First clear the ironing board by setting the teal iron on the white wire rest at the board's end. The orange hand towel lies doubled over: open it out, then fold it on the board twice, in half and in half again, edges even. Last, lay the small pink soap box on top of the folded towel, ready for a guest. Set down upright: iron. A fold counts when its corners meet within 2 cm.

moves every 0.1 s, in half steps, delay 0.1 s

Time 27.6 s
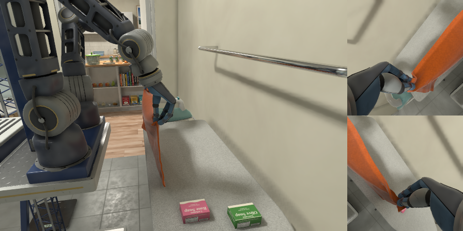C521 R486557390473596493593528522000t509533606i516544606m503545607r489538602e409460389 L467556491472596495406471483000t515469606i517455606m504460607r489462603e381481512

R489492493500508502500 L491496509
R494496497 L496496504
hold
hold
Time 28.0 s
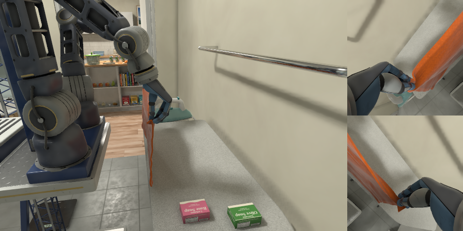C521 R484556389472596495594529517000t509533606i516544606m503545607r489538602e405460390 L465555492471596495406471483000t515469606i517455606m504460607r489462603e378483513

hold
hold
hold
hold
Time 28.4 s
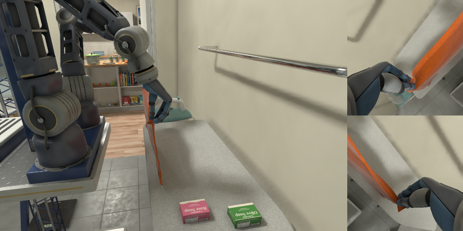C521 R484555389472596495594529517000t509533606i516544606m503545607r489538602e405460390 L465555492471596495406471482000t515469606i517455606m504460607r489462603e378483513

hold
hold
hold
R506510501500500498500 L506510501500500498500
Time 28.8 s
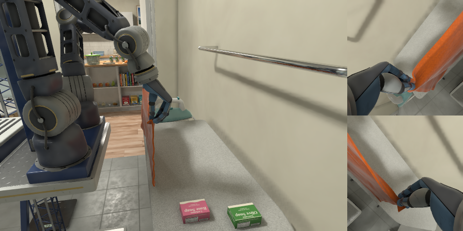C521 R485555389472596495594529517000t509533606i516544606m503545607r489538602e405460390 L465555492471596495406471482000t515469606i517455606m504460607r489462603e378483513

R518522502501500494500 L516524504501500494500
R536542506501500490500 L535542507503500490500e537496508
R549558509503500486500 L551556509503500486500e558492506
R561566512503500486500 L561566510503500486500
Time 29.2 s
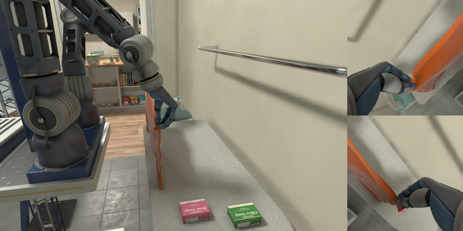C521 R489560390475597495595525518000t509533606i516544606m503545607r489538602e411460390 L469561493475597496405474482000t515469606i517455606m504460607r489462603e382482514

R567566511501500486500 L563566512503500486500
R556556507501500488500 L555554509501500488500
R540540504501500490500 L539538508501500490500
R532528505501500492500 L529530507503500492500e539512514
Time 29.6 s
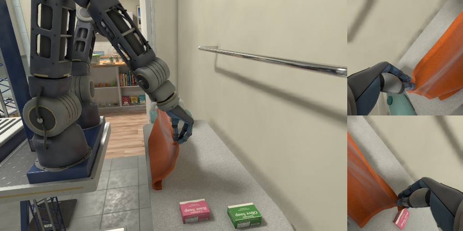C521 R503575393485599497597516518000t509533606i516544606m503546607r489538602e432463390 L484575496484599497403484482000t515469606i517455606m504460607r489462603e398480514

R530528505501500494500 L527528507503500492500e536518518
R528530505501500494500 L529528507501500492500e536522520
R542540506503500490500 L543540508501500490500e549540535
R563554510503500486500 L561560512503500488500e565572559
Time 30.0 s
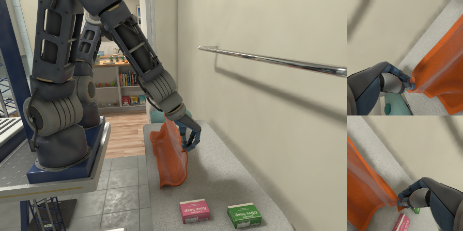C521 R509582394488599497598512518000t509533606i516544606m503546607r489538602e442466380 L490581497489599498402489482000t515469606i517455606m504460607r489462603e406484517

R579566514506500482500 L575572513503500486500e571600571
R581572516504500482500 L577574516504500484500e566610565
R579574514504500482500 L575574515504500484500
R577572516504500484500 L573572515504500484500
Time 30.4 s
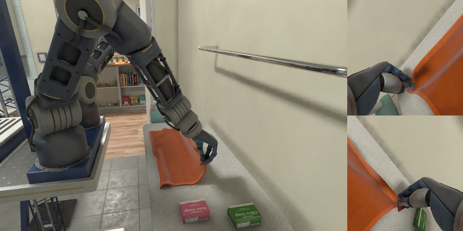C521 R526597397500600499598500518000t509533606i516545606m503546607r489538602e461484356 L507597500499600500402499482000t515468606i517454606m504459607r489462603e420502530

R571564513504500484500 L569562513504500484500
R565552512502500484500 L565550512503500486500
R557536510501500486500 L557536514503500488500
R549522509503500490500e529554491 L549522511503500488500
